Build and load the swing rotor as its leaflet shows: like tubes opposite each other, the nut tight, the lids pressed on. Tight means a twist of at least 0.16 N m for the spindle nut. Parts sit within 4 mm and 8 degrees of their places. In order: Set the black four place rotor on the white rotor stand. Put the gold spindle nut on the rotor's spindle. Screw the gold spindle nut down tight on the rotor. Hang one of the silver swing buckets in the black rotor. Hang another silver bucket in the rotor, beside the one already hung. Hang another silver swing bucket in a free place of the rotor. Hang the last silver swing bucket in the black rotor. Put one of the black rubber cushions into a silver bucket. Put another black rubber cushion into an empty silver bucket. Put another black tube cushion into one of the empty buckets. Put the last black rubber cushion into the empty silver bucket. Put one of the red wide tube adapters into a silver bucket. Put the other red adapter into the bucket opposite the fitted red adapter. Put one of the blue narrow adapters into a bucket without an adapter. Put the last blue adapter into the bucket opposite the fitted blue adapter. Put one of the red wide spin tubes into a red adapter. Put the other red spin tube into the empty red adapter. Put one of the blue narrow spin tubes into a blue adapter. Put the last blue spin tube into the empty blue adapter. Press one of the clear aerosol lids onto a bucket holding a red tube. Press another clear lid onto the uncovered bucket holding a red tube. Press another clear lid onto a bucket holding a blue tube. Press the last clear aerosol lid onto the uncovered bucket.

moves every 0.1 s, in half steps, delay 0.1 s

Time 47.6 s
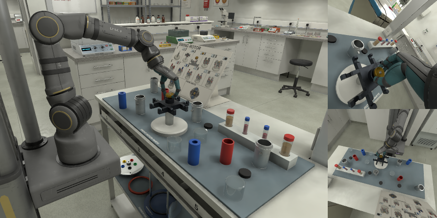C525 R505577450497600499577502436025t514522604i518560605m503559605e423517420

R503498500502630499500
R503500500499596498500t501507499i499494499m500498500
R503500500497512500500t500501500i500499500m500499500
R500500500498430501500t500499500i500501500m500501500
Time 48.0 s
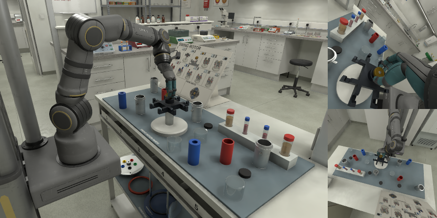C525 R505577449498600501518502402026t514521604i518560605m503559605e446520416

R497500500500386500500i500502500m500502500
R500502500498374501500t500498500i500502500m500503500
R503500500499372498500t500498500i500502500m500503500
R503496500502370499500t500493500i500505500m500506500
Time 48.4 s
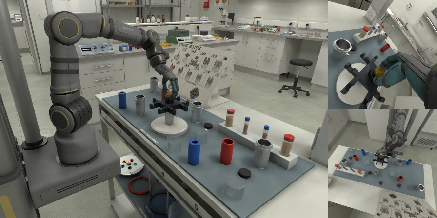C525 R505578450497600499577502436030t514520604i518563605m503562605e416518422

R502494499503372497500t499493500i500505500m500504500
R502494499502372499500i500502500
R503498497502374499500m500501500
R504500499503376500500
